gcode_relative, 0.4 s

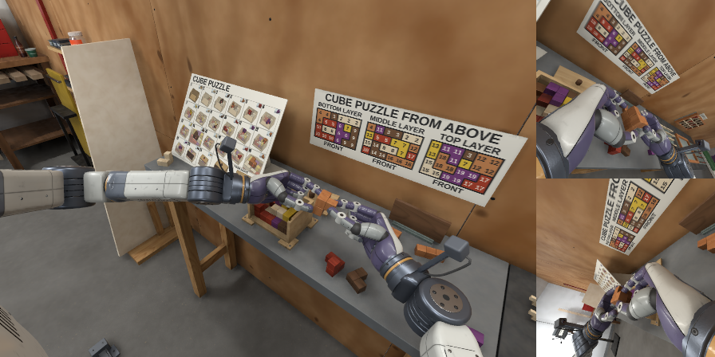R 588 -71 157, -18 96 19, 96 21 -16, 7, tips 15 30 124, 16 60 125, 6 44 65, -10 42 58, -22 41 52. L 583 -17 153, 18 -97 -16, -97 -20 14, 33, tips 15 -14 124, 15 -80 126, 7 -44 74, -10 -40 66, -21 -39 59. Camera 198 -224 516, 62 53 -59, 65 -76 0

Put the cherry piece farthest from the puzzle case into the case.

T1 G91 G1 X0.0 Y0.1 Z0.0 A0.0 B0.0 C0.0 S0.0
T2 G91 G1 X2.2 Y-11.1 Z-1.5 A-0.7 B-0.6 C-0.3 S21.3
T2 M100 (thumb) -0.4 -2.1 0.1
T2 M100 (index) -0.3 5.9 0.0
